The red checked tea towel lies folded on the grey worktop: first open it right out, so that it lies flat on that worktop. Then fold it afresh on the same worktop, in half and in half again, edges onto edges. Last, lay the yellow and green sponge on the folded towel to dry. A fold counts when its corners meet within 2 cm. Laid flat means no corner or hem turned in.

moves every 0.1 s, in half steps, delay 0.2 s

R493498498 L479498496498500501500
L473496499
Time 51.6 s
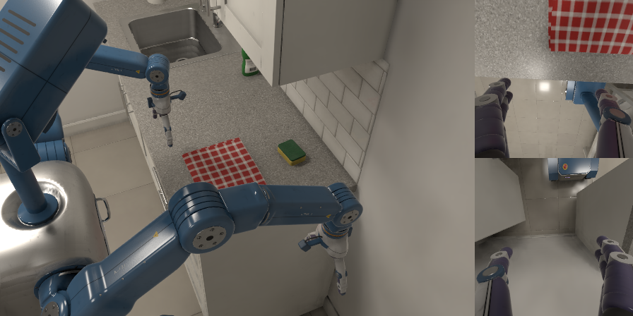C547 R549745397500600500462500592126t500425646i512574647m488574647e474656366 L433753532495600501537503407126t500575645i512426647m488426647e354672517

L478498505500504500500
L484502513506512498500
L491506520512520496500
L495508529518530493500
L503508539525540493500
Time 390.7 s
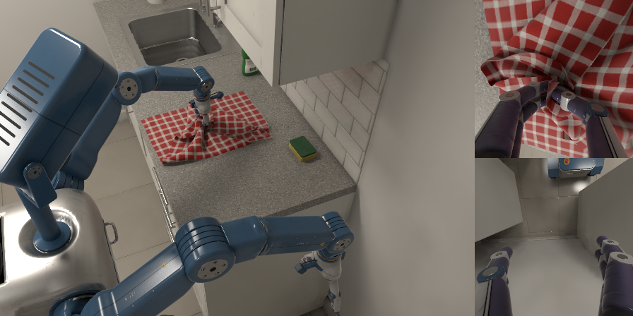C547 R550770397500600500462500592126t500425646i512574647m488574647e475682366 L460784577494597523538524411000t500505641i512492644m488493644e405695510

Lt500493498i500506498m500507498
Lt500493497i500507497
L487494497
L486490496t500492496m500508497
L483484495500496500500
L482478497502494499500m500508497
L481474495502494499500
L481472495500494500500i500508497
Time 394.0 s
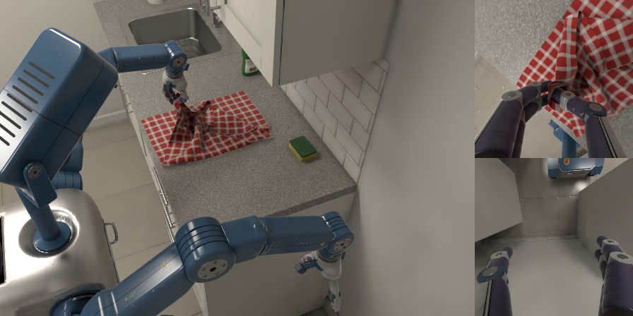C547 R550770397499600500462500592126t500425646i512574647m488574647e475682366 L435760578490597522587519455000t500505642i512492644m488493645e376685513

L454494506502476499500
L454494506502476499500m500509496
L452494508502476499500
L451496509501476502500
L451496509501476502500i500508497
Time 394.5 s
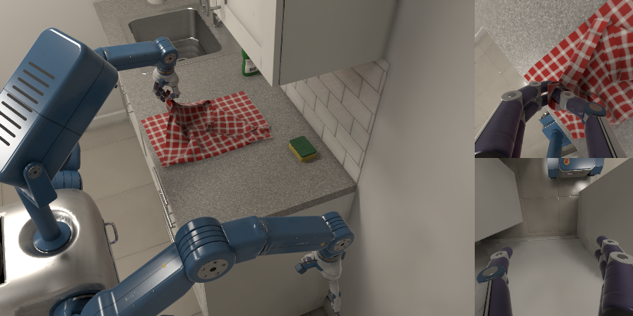C547 R550770397499600500462500592126t500425646i512574647m488574647e475682366 L426759581487597520595518474000t500505642i512492645m488493645e369688515

L457496507501478502500
L466498502502484499500
L476498499
hold
L487496493
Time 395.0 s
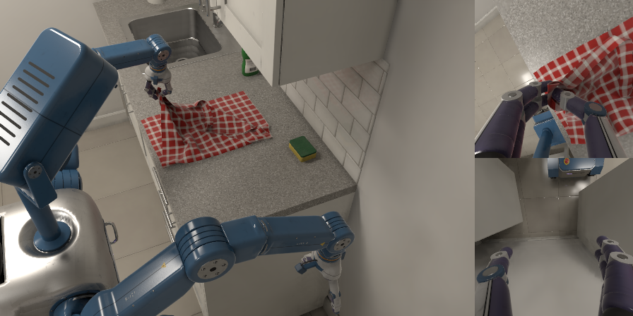C547 R550770397499600500462500592126t500425646i512574647m488574647e475682366 L419759584485597519598518489000t500505642i512493645m488493645e365691516

hold
hold
hold
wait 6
L482502497500496500500
L474506500500492500500
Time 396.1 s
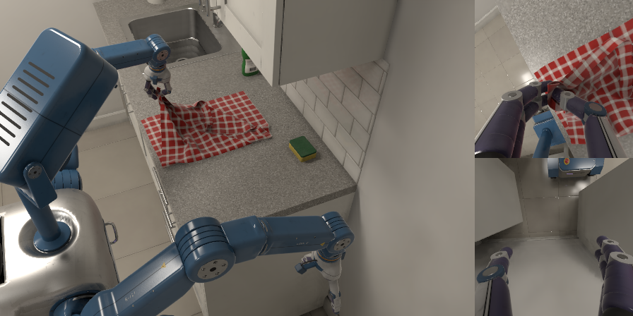C547 R550770397500600500462500592126t500425646i512574647m488574647e475682366 L419759584484597519598518489000t500505642i512493645m488493645e365691516

L467512504502488499500
L461514506500488497500
L458518505500486497500
L461518503500486497500
L464520500502486499500
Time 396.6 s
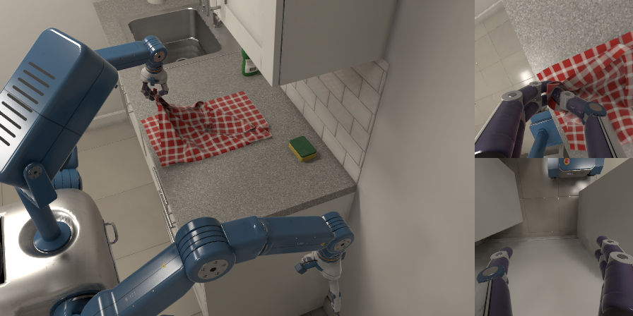C547 R550770397499600500462500592126t500425646i512574647m488574647e475682366 L414763587485597519599516498000t500505642i512493645m488493645e362695518

L465522498500486497500
L468522495500486497500
L469524494499486498500
L472524491499486498500
L476524489500486497500
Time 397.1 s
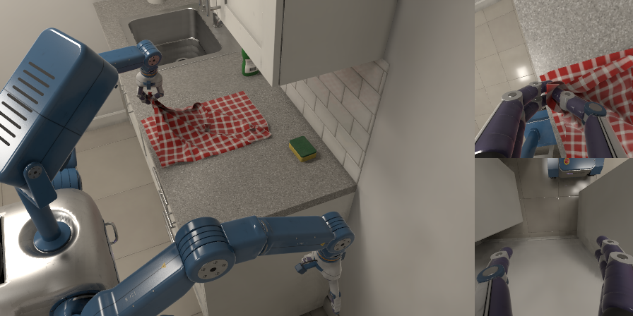C547 R550770397499600500462500592126t500425646i512574647m488574647e475682366 L410769588485597517599514509000t500505642i512493645m488493645e357701520

L476526489499486496500
L476528489499486496500
L476530489499486496500
L477530488497488497500
L477522488497490497500
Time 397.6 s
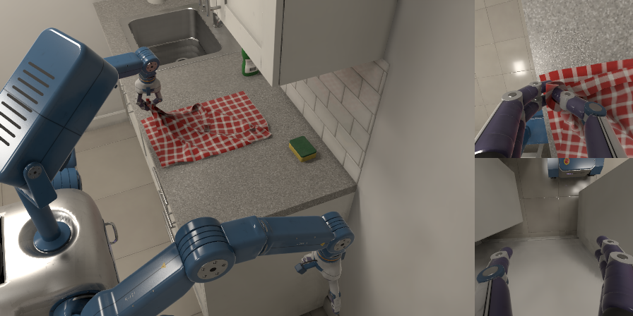C547 R550770397500600500462500592126t500425646i512574647m488574647e475682366 L408777588486598515597510521000t500505642i512493645m488493645e355706521

L480514488497492497500
L481504489
hold
L483496488
hold
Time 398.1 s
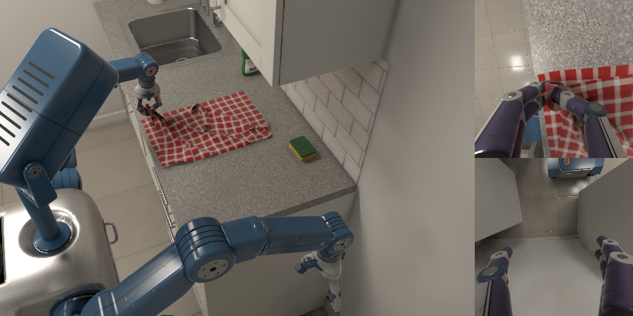C547 R550770397500600500462500592126t500425646i512574647m488574647e475682366 L407782588488598513596509526000t500505642i512493645m488493645e355708521

hold
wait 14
L478496489499498498500
L476500489496496498500
L472504487495494497500
L469506487492492496500
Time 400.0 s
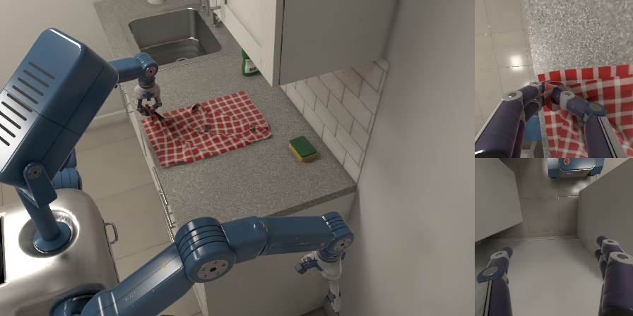C547 R550770397499600500462500592126t500425646i512574647m488574647e475682366 L406782588488599512596508527000t500505642i512493645m488493645e354709521

L472506487492492496500
L474508487492492496500
L482506487495494497500
L486506489495494497500
L490506488493494495500
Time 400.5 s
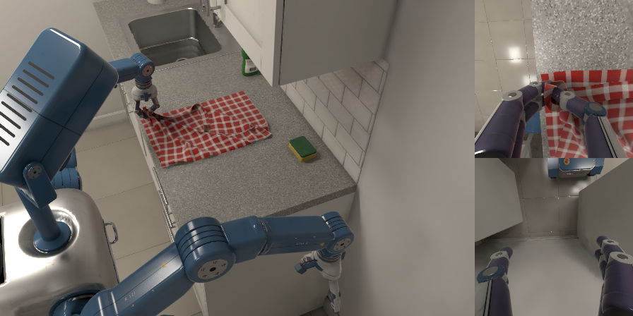C547 R550770397500600500462500592126t500425646i512574647m488574647e475682366 L404785587491599505594507532000t500505642i512493645m488493645e354711522

L493506488495496494500
L494502487496496495500
L493500488
L490498488499498498500
Lt500491496
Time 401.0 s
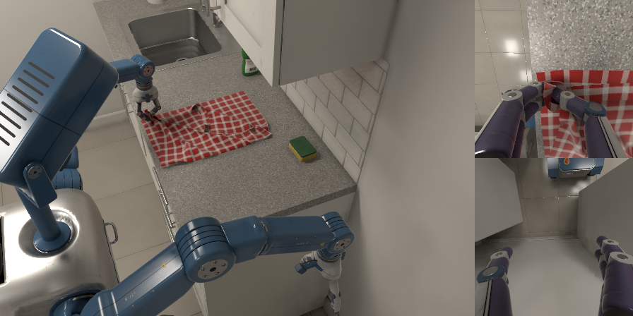C547 R550770397500600500462500592126t500425646i512574647m488574647e475682366 L406788587495600501593505535000t500505642i512493645m488493645e358709522

hold
hold
hold
L484492487
L483492485
hold
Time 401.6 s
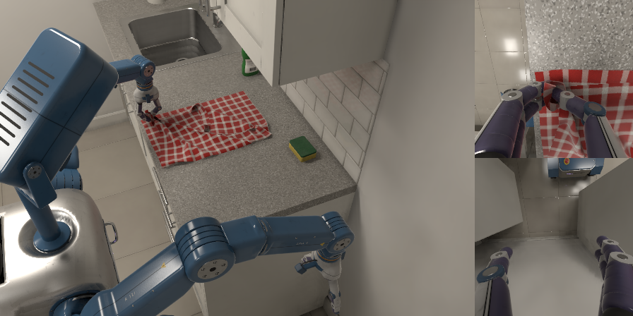C547 R550770397500600500462500592126t500425646i512574647m488574647e475682366 L407788587495600501593504535000t500504642i512492645m488493645e358709522

hold
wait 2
Lt500499499i500501499m500501499
Lt500515502i500487501m500487501
Lt500525503i500478502m500479502
Lt500526503i500478502m500477502
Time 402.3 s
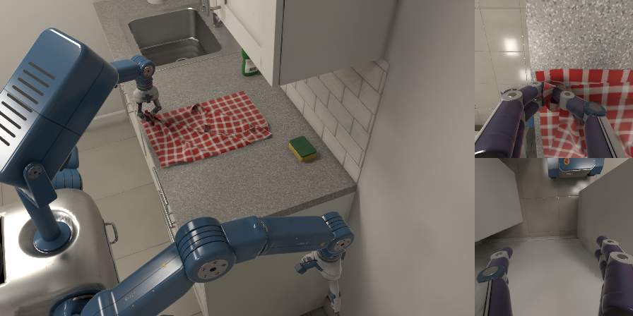C547 R550770397499600500462500592126t500425646i512574647m488574647e475682366 L406788587495600501593504535000t500506642i512491645m488492645e358709522

Li500486501m500485501
Lt500507500
Lt500502500
hold
hold
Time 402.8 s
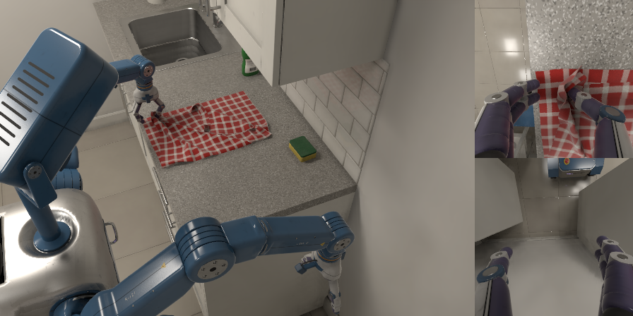C547 R550770397500600500462500592126t500425646i512574647m488574647e475682366 L406788587495600501593504535045t500531645i512470647m488470647e358709522

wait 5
L476492486
L466492486
L459494487
L453496486
L452496485498500501500
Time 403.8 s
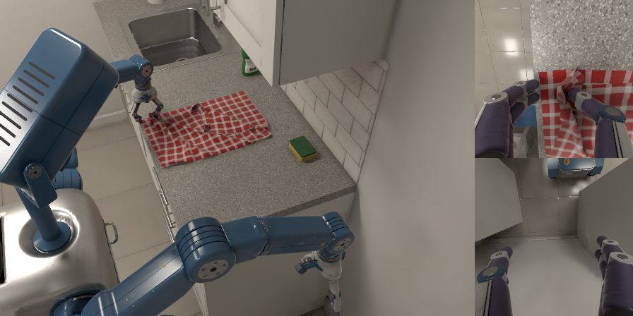C547 R550770397499600500462500592126t500425646i512574647m488574647e475682366 L404788587495600501593504535045t500532645i512470647m488470647e354713522

L451496483
L451496483500500503500
L452498482500500503500
L456496481497500503500
L462496482
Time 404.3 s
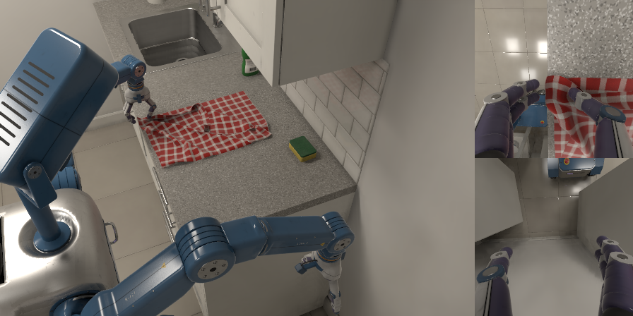C547 R550770397499600500462500592126t500425646i512574647m488574647e475682366 L397789587494600499593506535045t500532645i512470647m488470647e347723522

L471492480
L477494478501500502500
hold
hold
L482494478
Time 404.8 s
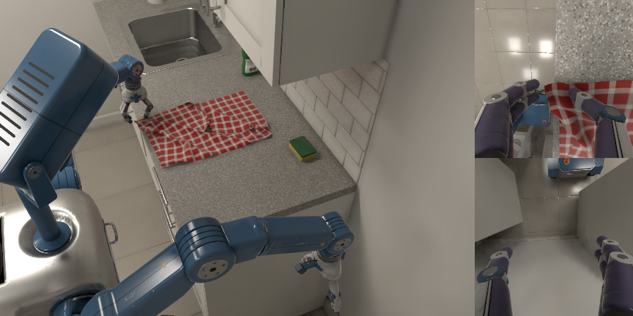C547 R550770397500600500462500592126t500425646i512574647m488574647e475682366 L395789588493600498593508535045t500532645i512470647m488470647e348722522

L478494479
L481492477
L475494479
L475494482501502502500
L483496488501504504500
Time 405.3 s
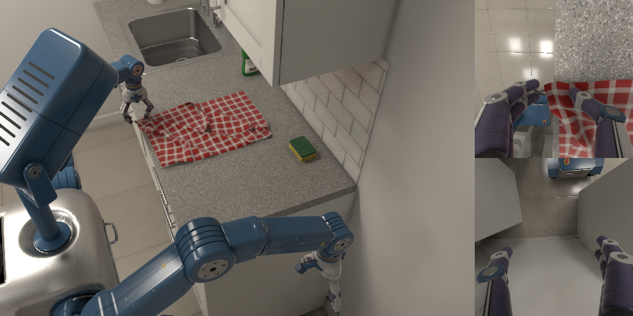C547 R550770397500600500462500592126t500425646i512574647m488574647e475682366 L395789587493600498593508535045t500532645i512470647m488470647e348723522

L495496491501506504500
L507494492
L507492492
L503492495
L501494494
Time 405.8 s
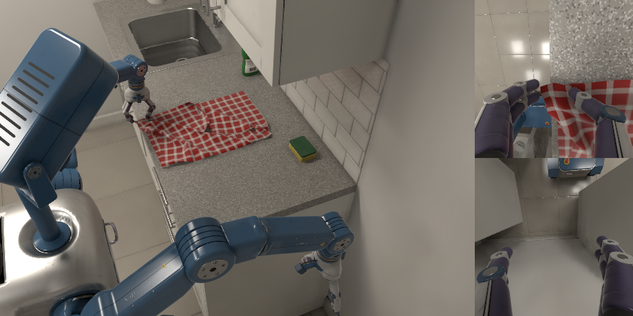C547 R550770397500600500462500592126t500425646i512574647m488574647e475682366 L397789589490599498594510532045t500532645i512470647m488470647e355712523

L497494493
L492492491
hold
hold
L484494487500500500500
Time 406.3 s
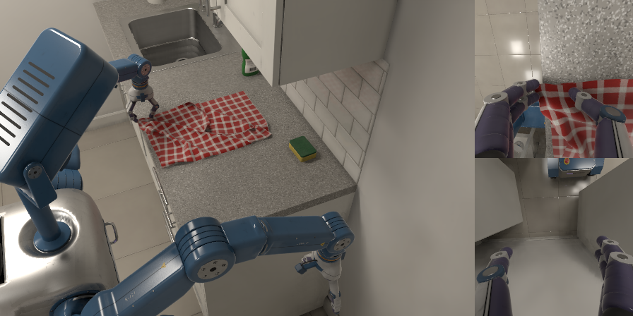C547 R550770397500600500462500592126t500425646i512574647m488574647e475682366 L400790590490600499594510532045t500532645i512470647m488470647e360710523

hold
hold
L489474486500502500500
L492454486500508500500
L495438484499516498500
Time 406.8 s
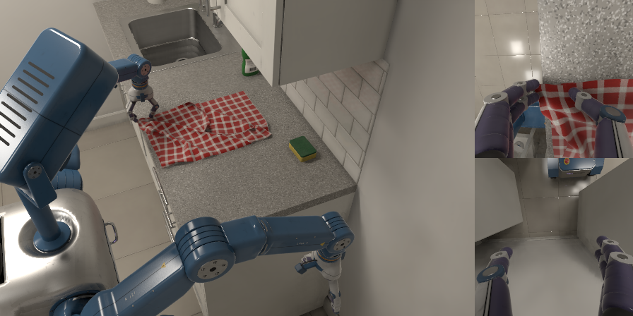C547 R550770397499600500462500592126t500425646i512574647m488574647e475682366 L400789590490600499594510531045t500532645i512470647m488470647e359710523

L499434480497524500500
L507440477497534500500
L510454474497540500500
L502474478497526500500
hold
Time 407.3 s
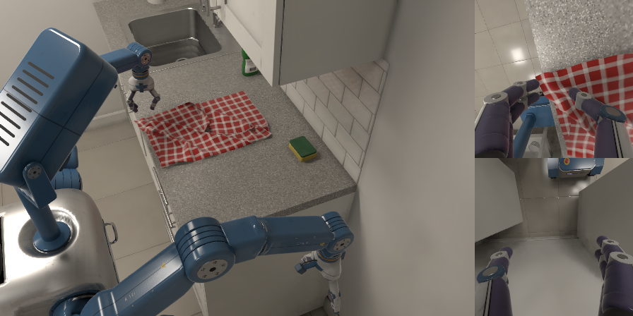C547 R550770397499600500462500592126t500425646i512574647m488574647e475682366 L404775588491600500599509508045t500532645i512470647m488470647e359705521

hold
L485498491500500500500
hold
L486496489
hold
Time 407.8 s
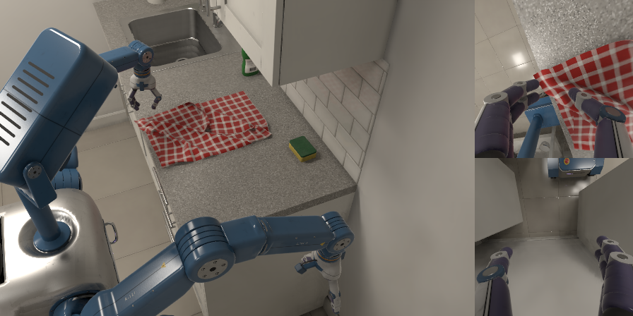C547 R550770397500600500462500592126t500425646i512574647m488574647e475682366 L405774587491600500600509503045t500532645i512470647m488470647e359704521

hold
L504482479497524500500t500506500i500494500m500494500
L524472466496550498500t500518500i500482500m500482500
L539466456495566497500t500529500i500471500m500471500
L542470456495570497500t500535500i500464500m500464500
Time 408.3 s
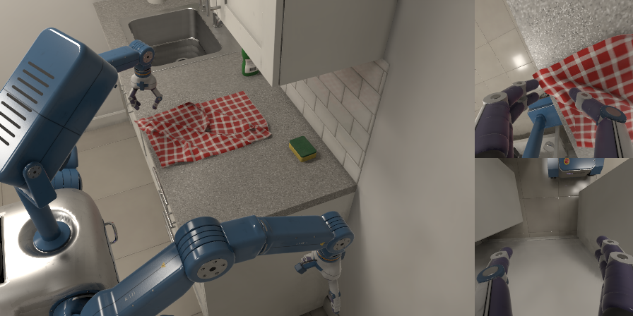C547 R550770398500600500462500592126t500425646i512574647m488574647e475682366 L408772585491600500599509486056t500537646i512464647m488464647e360702520

L543474458495574497500t500529500i500471499m500471499
L547478457495576497500
L549482458495576497500t500506499
L549486458496576498500t500502499
L545490461496572498500
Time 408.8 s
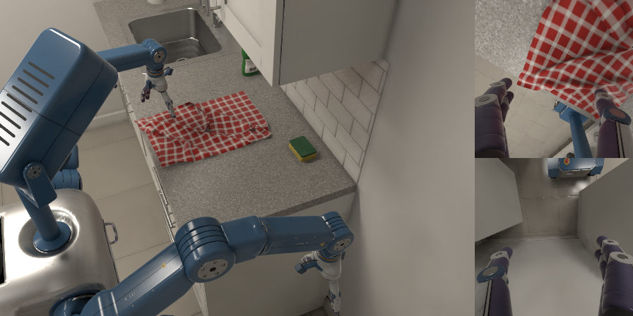C547 R550770397500600500462500592126t500425646i512574647m488574647e475682366 L423766576494600501569505428126t500575646i512426647m488426647e366694518

L544492462497568497500t500501500
L542498466497566497500
L542500469496566498500
L543504468496568498500
L546506468496568495500
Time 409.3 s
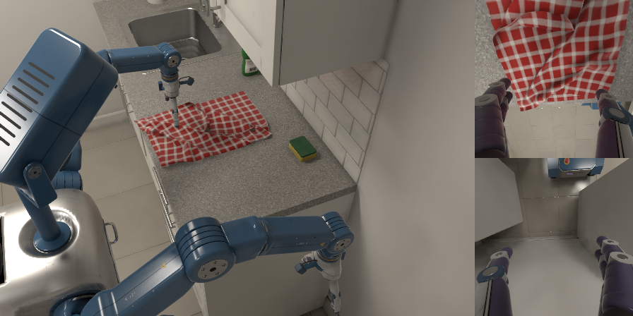C547 R550770397500600500462500592126t500425646i512574647m488574647e475682366 L437766569496600502514503401126t500576646i512426646m488426646e375687514

L546508468496566495500
L547510469497564497500
L545512469497564497500
L545514469497564497500
L545516469497564497500
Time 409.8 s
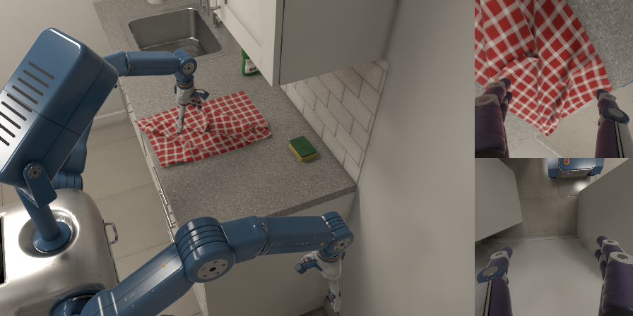C547 R550770397500600500462500592126t500425646i512574647m488574647e475682366 L452769561499600501456500410126t500576646i512426646m488426646e388684510

L543520468499562498500
L540528467499562498500
L538538467499558498500
L529538472499546498500
L518532478500532500500
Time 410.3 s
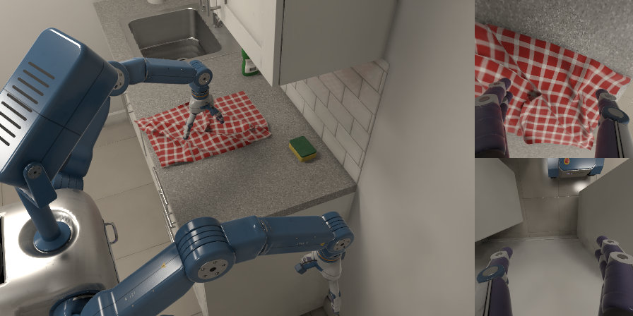C547 R550770397500600500462500592126t500425646i512574647m488574647e475682366 L465776553500600500415500447126t500576646i512426646m488426646e401685506

L504518489500516500500
hold
hold
hold
hold
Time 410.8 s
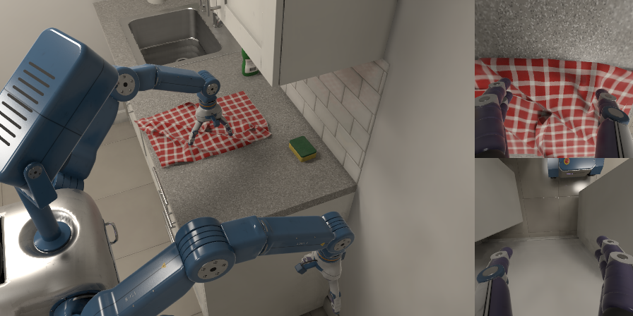C547 R550770397500600500462500592126t500425646i512574647m488574647e475682366 L469780551500600500408500461126t500576646i512426646m488426646e405687505

hold
hold
L493496501
hold
hold
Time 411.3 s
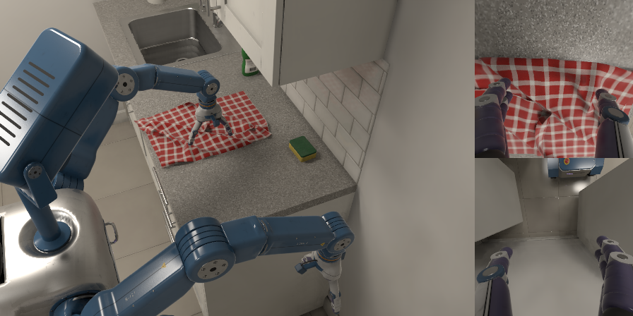C547 R550770397499600500462500592126t500425646i512574647m488574647e475682366 L469780551500600500408500461126t500576646i512426646m488426646e405687505

hold
L492512499502500499500
L493526498
L493532498
L496528495
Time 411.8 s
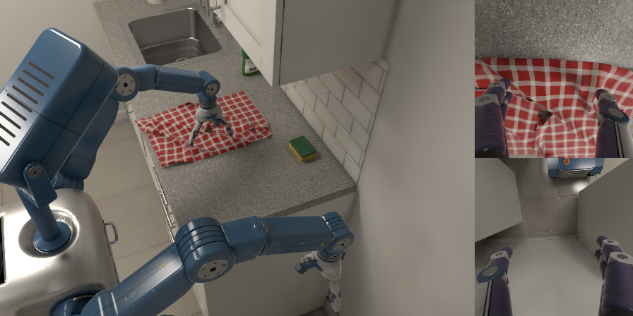C547 R550770397500600500462500592126t500425646i512574647m488574647e475682366 L469783551501600500408501461126t500576646i512426646m488426646e406688505

L497524493
L497520490
L495516491
L494512492
L493510495
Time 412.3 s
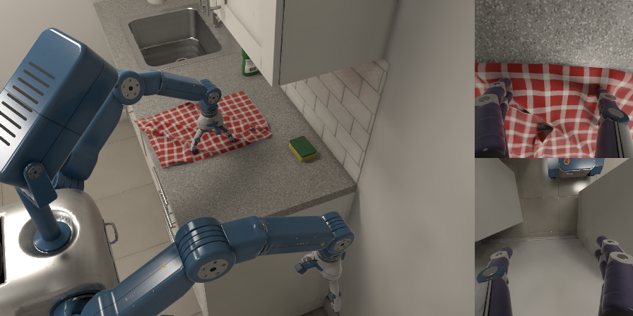C547 R550770397500600500462500592126t500425646i512574647m488574647e475682366 L470790549501600500408501461126t500576646i512426646m488426646e408691505

L492508496
hold
hold
Lt500499500
hold
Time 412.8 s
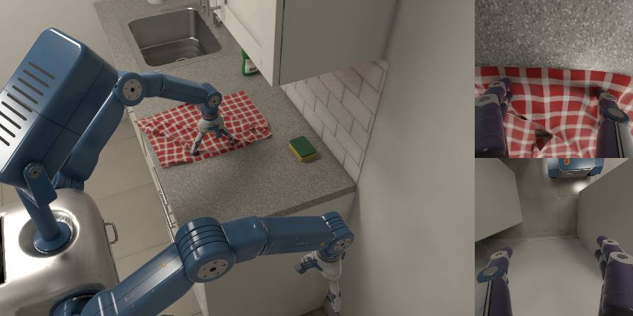C547 R550770397500600500462500592126t500425646i512574647m488574647e475682366 L471792549501600500408501461126t500576646i512426646m488426646e409691505

hold
Lt500499500
L493498495
L496498485
L500498477
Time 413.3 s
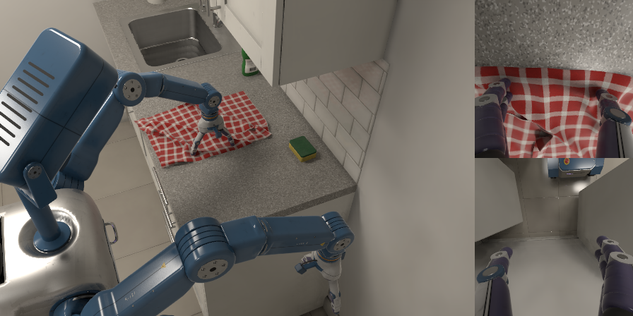C547 R550770397500600500462500592126t500425646i512574647m488574647e475682366 L471792549501600500408501461126t500575645i512426646m488426646e409691505

L503498472
L503498469
L504498466
L504498463
L505498462
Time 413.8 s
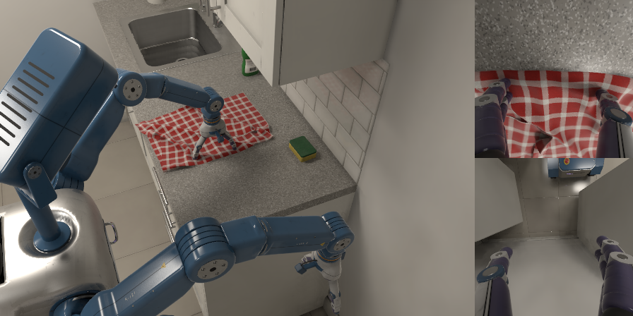C547 R550770397500600500462500592126t500425646i512574647m488574647e475682366 L473792542501600500408501461126t500575645i512426646m488426646e411688502

L505498462
L505500462
L505498465
L503498469
L503498472
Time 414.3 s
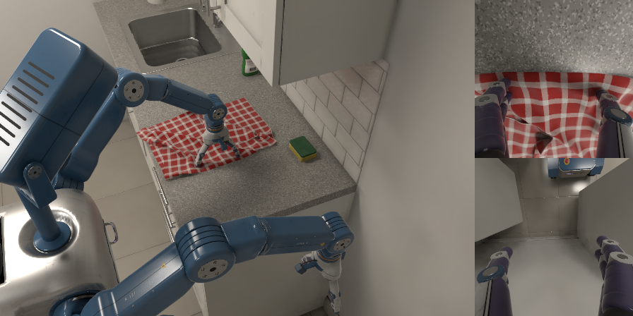C547 R550770397500600500462500592126t500425646i512574647m488574647e475682366 L476792532500600500408501461126t500575645i512426646m488426646e414685497

L501498476t500499501
L499498483
hold
hold
L494500499
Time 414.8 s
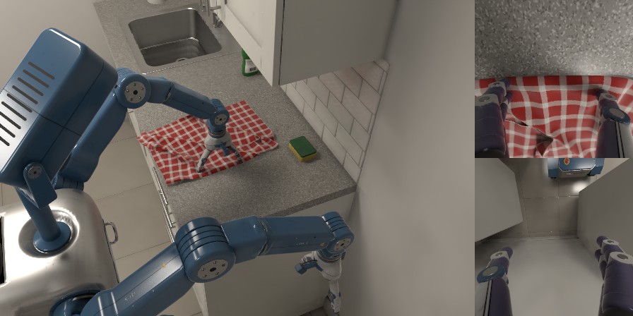C547 R550770397500600500462500592126t500425646i512574647m488574647e475682366 L478792527500600500408500461126t500575646i512426646m488426646e415683495

hold
Lt500499500
L493502501
hold
hold
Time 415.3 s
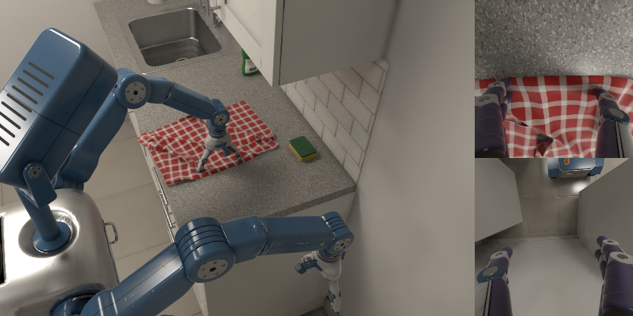C547 R550770397500600500462500592126t500425646i512574647m488574647e475682366 L478792527500600500408500461126t500575645i512426646m488426646e416684495

L495502497
L498502488
L502502480
L504502476m500501501
L506502472
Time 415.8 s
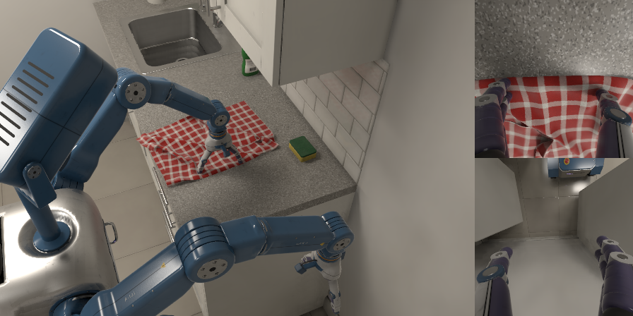C547 R550770397500600500462500592126t500425646i512574647m488574647e475682366 L478792525500600500408500461126t500576645i512426646m488425646e416683493

L508502468
L508502465m500502501
L510502464
L510502464t500498501
L510502464m500503501
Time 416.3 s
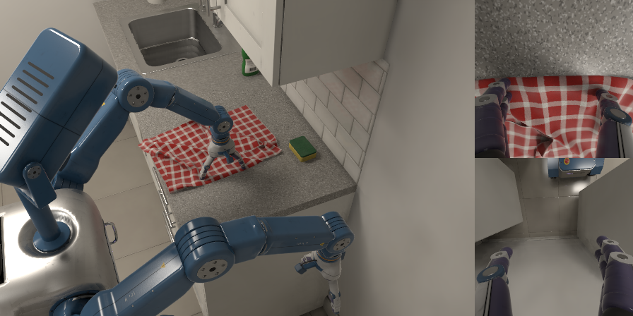C547 R550770397500600500462500592126t500425646i512574647m488574647e475682366 L481792517500600500408500461126t500575645i512426646m488425647e420681488

L508502465
L508502465m500503500
L509502467
L508502468
L506502472
